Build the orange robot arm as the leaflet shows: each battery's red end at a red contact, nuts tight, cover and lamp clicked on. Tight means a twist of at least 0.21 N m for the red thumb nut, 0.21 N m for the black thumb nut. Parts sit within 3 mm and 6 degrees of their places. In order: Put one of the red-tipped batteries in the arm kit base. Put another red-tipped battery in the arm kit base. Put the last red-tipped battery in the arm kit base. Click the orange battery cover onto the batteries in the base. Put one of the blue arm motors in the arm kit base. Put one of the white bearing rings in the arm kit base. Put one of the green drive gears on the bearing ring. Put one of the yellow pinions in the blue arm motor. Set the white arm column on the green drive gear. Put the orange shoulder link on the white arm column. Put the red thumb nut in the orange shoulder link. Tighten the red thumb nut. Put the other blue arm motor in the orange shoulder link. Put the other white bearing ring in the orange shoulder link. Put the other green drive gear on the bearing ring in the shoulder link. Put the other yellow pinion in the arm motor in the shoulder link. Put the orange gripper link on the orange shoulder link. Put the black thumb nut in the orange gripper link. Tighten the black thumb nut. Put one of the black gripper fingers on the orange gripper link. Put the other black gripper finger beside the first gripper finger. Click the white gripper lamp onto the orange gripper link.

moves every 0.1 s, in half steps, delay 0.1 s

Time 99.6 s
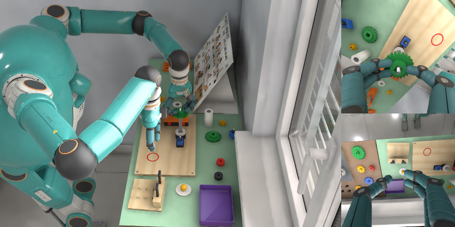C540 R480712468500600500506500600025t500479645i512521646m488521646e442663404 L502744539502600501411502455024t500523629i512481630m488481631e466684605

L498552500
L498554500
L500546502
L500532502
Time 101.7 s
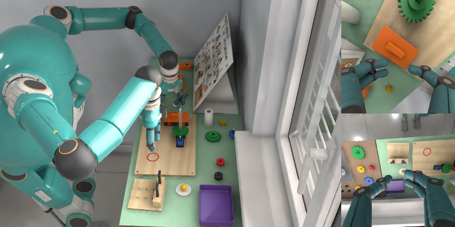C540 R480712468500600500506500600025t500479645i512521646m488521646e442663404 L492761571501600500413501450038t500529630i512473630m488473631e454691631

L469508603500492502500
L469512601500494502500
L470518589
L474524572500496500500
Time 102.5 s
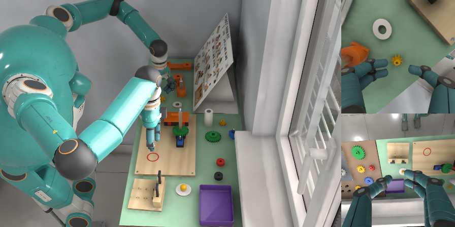C540 R480712468500600500506500600025t500479645i512521646m488521646e442663404 L481769602500600500417500445038t500529630i512473630m488473631e433687654

hold
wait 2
L502512500t500496499m500501499
L504524500t500494499i500503500m500503499
L502526500t500497499i500501500m500501499
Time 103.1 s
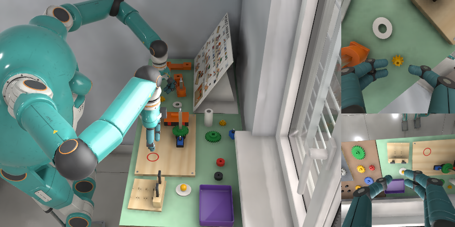C540 R480712468500600500506500600025t500479645i512521646m488521646e442663404 L482770602501600500417501445038t500528630i512473630m488473631e433688654

L500522500t500496499i500503499m500503499
L500516500t500494497i500505498m500506498
L502512500t500493497i500506498m500506498
L502508500t500504501i500499501m500499501
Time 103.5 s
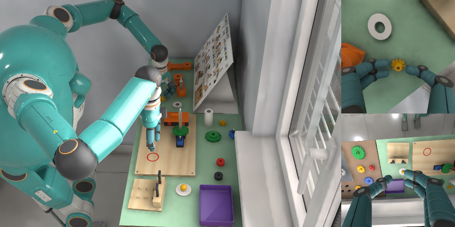C540 R480712468500600500506500600025t500479645i512521646m488521646e442663404 L482775602500600500417500445028t500522628i512476629m488476629e433690653

L500506500t500506503i500498502m500497502
hold
hold
hold
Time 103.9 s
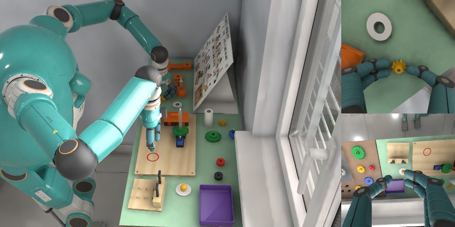C540 R480712468500600500506500600025t500479645i512521646m488521646e442663404 L482776602501600500417501445031t500525629i512476630m488476630e434691653

Lt500494500i500504500m500504500
Li500505500m500505500
Li500505500
Lt500497500i500505500m500505500
Li500505500m500505500
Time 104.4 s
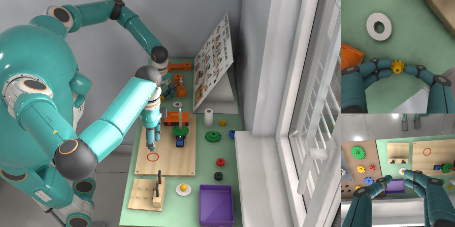C540 R480712468500600500506500600025t500479645i512521646m488521646e442663404 L482776602501600500417501445022t500520629i512481630m488480630e434691653

Lt500502500i500501500m500501500
Lt500500499i500501499m500501499
Lt500499498i500501498
Lt500497499i500503499m500503499
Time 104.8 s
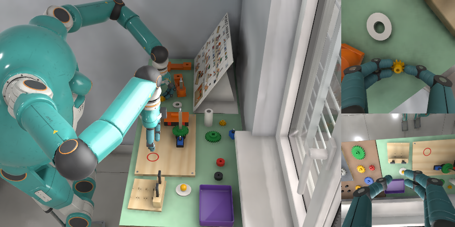C540 R480712468500600500506500600025t500479645i512521646m488521646e442663404 L482776602501600500417501445021t500520629i512482631m488482630e434691653

Lt500497499
hold
hold
L500484500
L498462502
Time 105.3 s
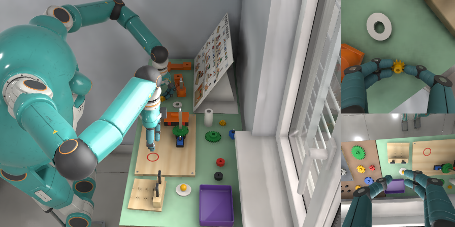C540 R480712468500600500506500600025t500479645i512521646m488521646e442663404 L482776602501600500417501445021t500520629i512483631m488482631e434691653

L500432502
L500408500
L500394500
L502392498
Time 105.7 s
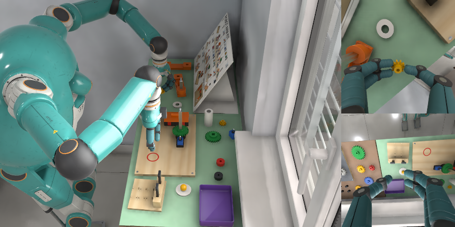C540 R480712468500600500506500600025t500479645i512521646m488521646e442663404 L482763603501600500417501444021t500520629i512483631m488482631e432684655

L505390492
L504394480
L508402459e530462479
L515414437e548470465
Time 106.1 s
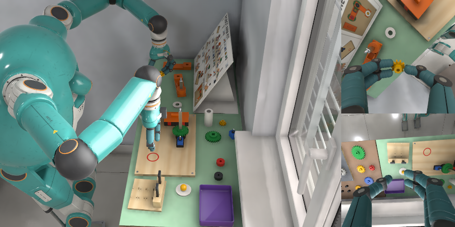C540 R480712468500600500506500600025t500479645i512521646m488521646e442663404 L482739601501600500417501445021t500520629i512483631m488482631e432673656

L523428420
L528438410500498502500
L526446406
L526450404
